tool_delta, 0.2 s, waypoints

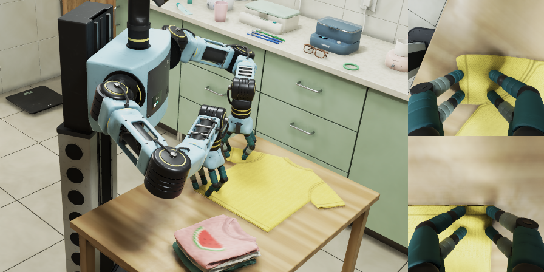R 70 950 1395, 0 100 -1, -74 1 67, 29, tips 19 -22 131, 19 22 130, -19 22 131, -19 -23 130. L 166 950 1597, 0 100 0, 99 0 -17, 36, tips 19 26 131, 19 -26 130, -19 -26 131, -19 26 131. Base. Camera 1766, 3 49 87, 100 -7 0

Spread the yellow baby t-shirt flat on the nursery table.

R500498502499500500471t500518494i500474489m500474489r500526489 L501503502500500500464t500477491i500534485m500534484r500466484
